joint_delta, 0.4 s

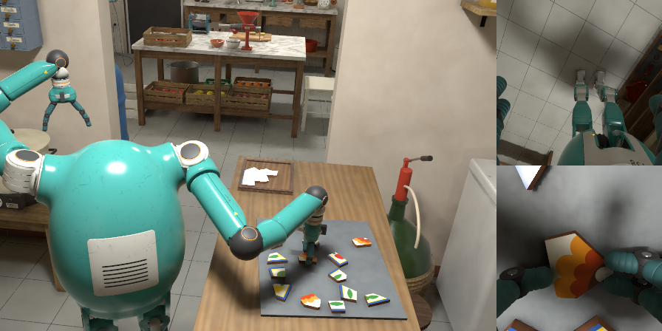R joints -61 18 71 113 71 -97 -33, -180 -586 17, 0 0 -100, 90 -44 0, 41, tips 0 -30 129, 12 28 131, -12 28 131. L joints 100 52 -50 96 -75 115 -18, 420 128 314, 0 0 -100, 0 -100 0, 126, tips 0 75 145, 12 -74 147, -12 -74 147. Torso joints 486. Base. Camera -1276 41 993, 83 -30 -46, -32 -95 4

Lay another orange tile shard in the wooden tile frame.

R493505510504512493504485t500509497i500493497m500493497 B500500500
